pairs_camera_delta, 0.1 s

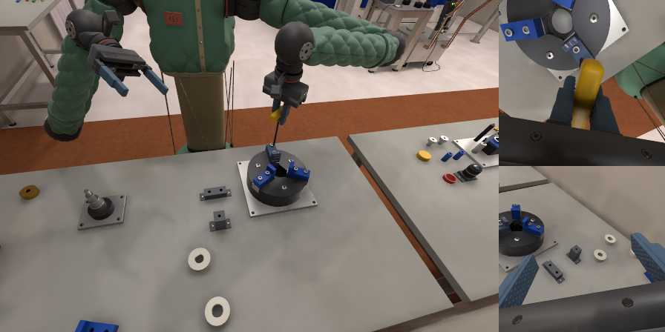R -249 -183 540, 69 72 -7, -40 30 -86, 110. L 88 -141 670, -6 64 76, -78 -51 36, 17. Camera 648, 6 -65 -76

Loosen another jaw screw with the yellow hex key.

R: position x=+0 y=+0 z=+0 rotation rx=-0.1 ry=+0.0 rz=+0.0 | L: position x=+0 y=+2 z=-1 rotation rx=-1.4 ry=+15.3 rz=+18.2 grip=-17
